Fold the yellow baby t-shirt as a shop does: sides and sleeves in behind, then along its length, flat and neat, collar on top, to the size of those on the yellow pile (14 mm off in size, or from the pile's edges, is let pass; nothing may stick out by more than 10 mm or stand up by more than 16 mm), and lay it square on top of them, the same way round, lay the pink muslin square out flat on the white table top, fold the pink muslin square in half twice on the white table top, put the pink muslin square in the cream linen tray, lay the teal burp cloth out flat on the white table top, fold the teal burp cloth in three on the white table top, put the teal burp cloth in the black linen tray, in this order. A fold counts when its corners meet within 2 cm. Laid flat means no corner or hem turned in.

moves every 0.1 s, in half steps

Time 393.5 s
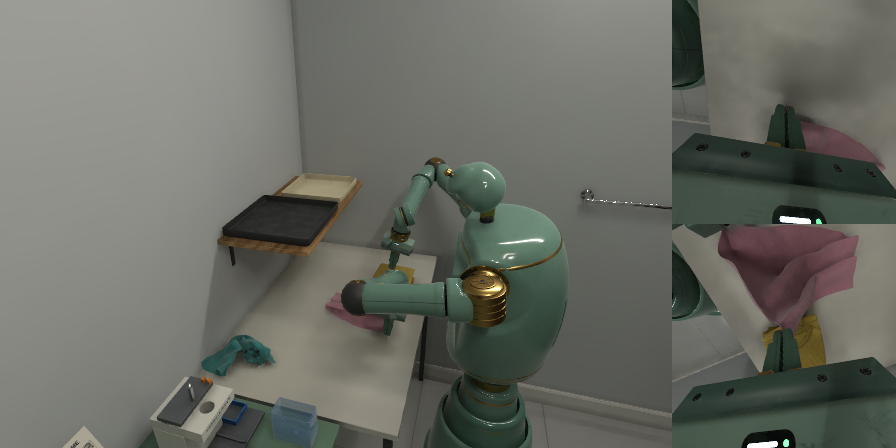C526 R546710586482598505411482542002e593634641 L537748540492600500406492532002e509667480

R495486490501500503500 L485458476498500503500
R494486487 L482456472498500503500
R493484486502498501500 L481452471497500505500
R493484486502498501500 L480450473
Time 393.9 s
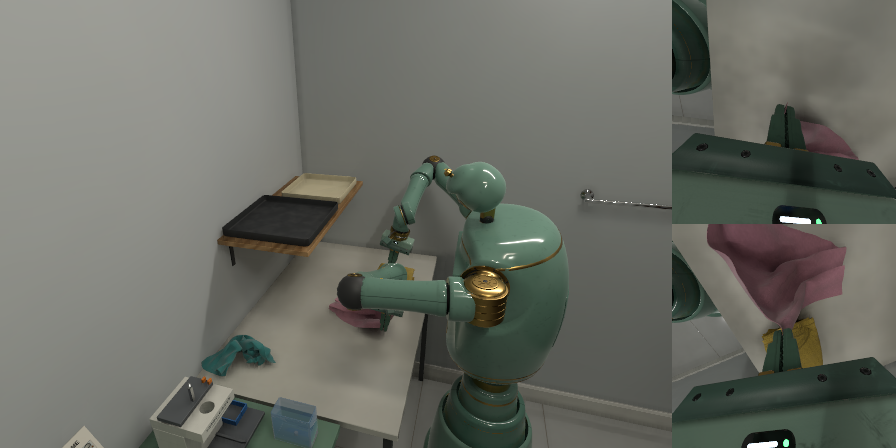C526 R544707583480598505411480541002e591631639 L533738534489599499406490532002e507658475

R493482486501498503500 L480450473497500505500
R491480485501498503500 L480448473497500505500
R491480485501498503500 L480448473497500505500
R491480485 L480448473497500505500
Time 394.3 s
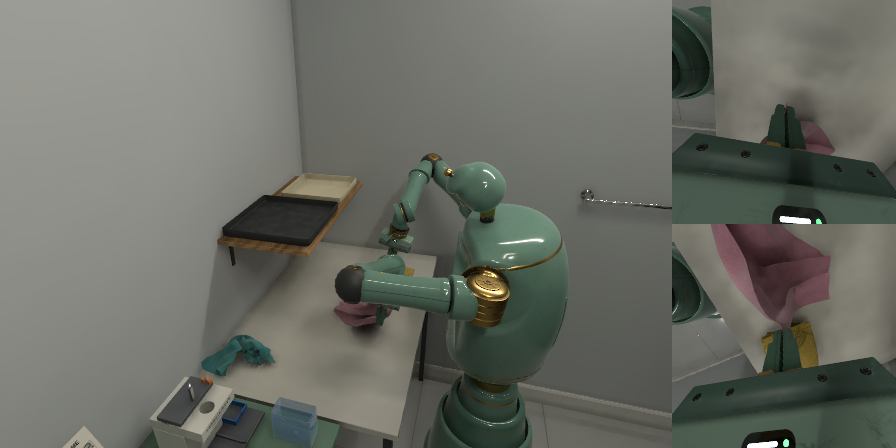C526 R542703580478597506411478540002e588628637 L529727528486599498406487532002e506649469

R489478484501498503500 L478444471496500507500
R488474482502498504500 L475442472497500508500
R484470480504498505500 L475440472499500509500
R481466478503498507500 L472436473499500509500
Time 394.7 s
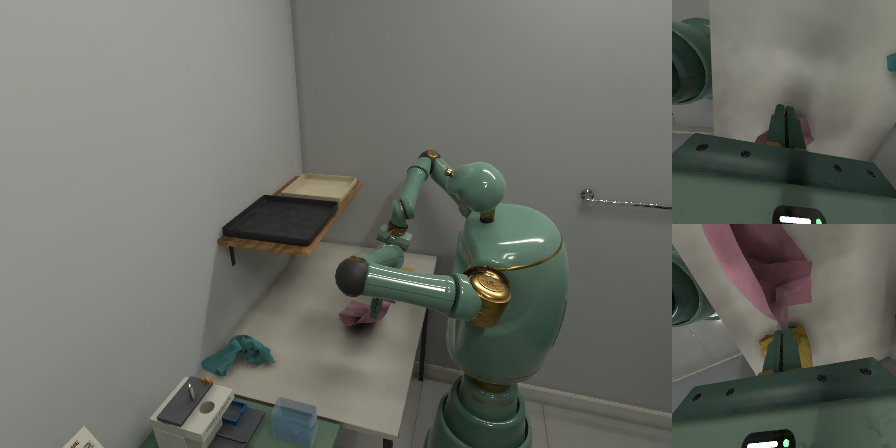C526 R539697576475597507411474538002e586624633 L523715522480598497407482532002e506638462

R478464479503498507500 L469434470498500511500e508456458
R480464480503496507500 L469434470498500511500
R478464479503496507500 L471434472500498512500
R479464481503498507500 L471436474500500512500
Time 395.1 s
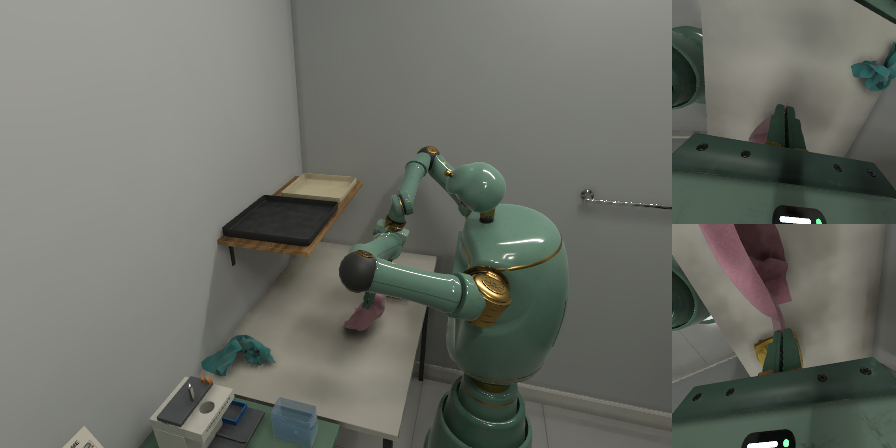C526 R534690572471595509412469535002e583619629 L517700516472596496409475532002e509629452

R479464484503498507500 L474442478497500512500
R479466489503496507500 L475446484498500511500
R479470491503496507500 L475452486500500512500
R477470492503498509500e498480484 L474454488500500512500
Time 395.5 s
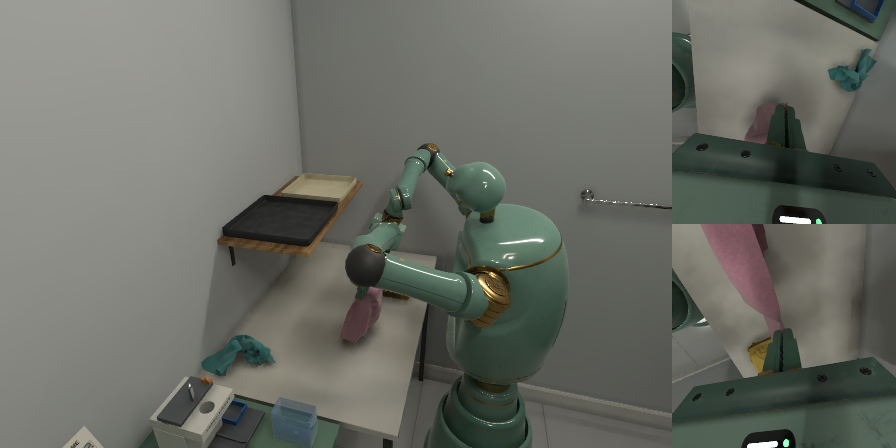C526 R529683569466593510412464533002e582615626 L511690513465593496411468533002e512622446

R477470492503498509500 L473454490501500513500
R477472495503496509500 L474454493502500511500
R476472496505496508500 L474458495501500513500
R476472496505496508500 L476460496500500512500
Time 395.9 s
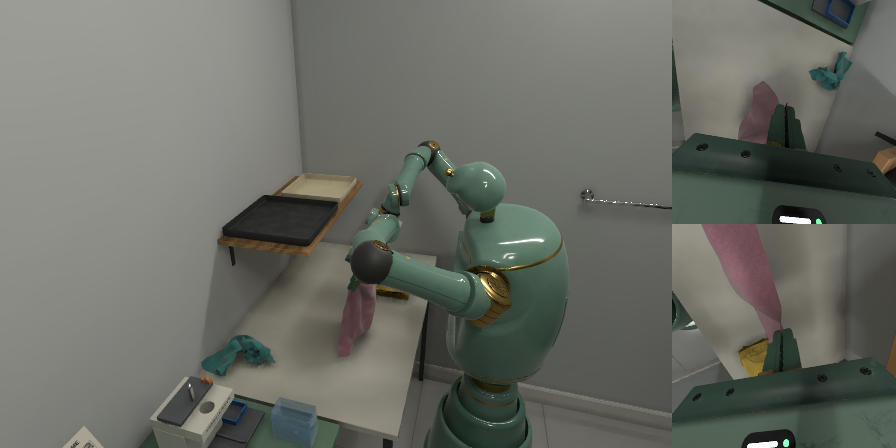C526 R524677568460591512414458530002e581612623 L505680512457590497414460533002e515617442

R479474499503498509500 L479464496501500510500
R482476498503498509500 L482468495501500510500
R484482499503498507500 L485474497502500508500
R488488500502498504500 L489480498500500507500
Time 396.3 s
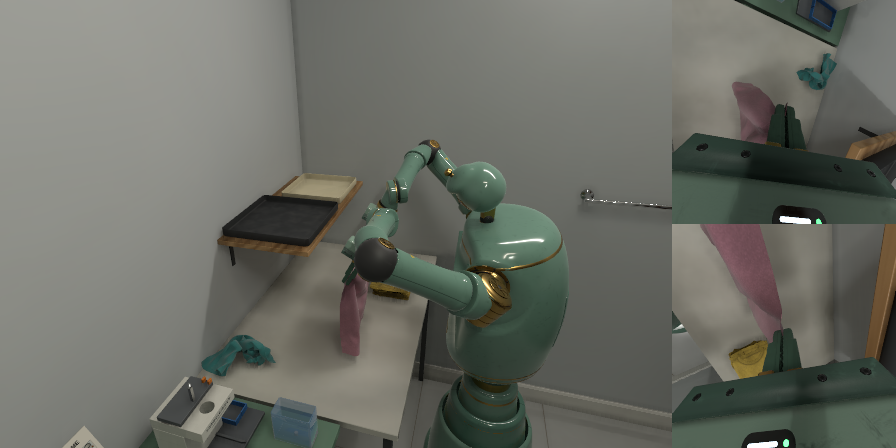C526 R520673568455588513416453527002e581611622 L502674511451587497417455532002e517615440

R494492498 L494488498
hold
hold
hold
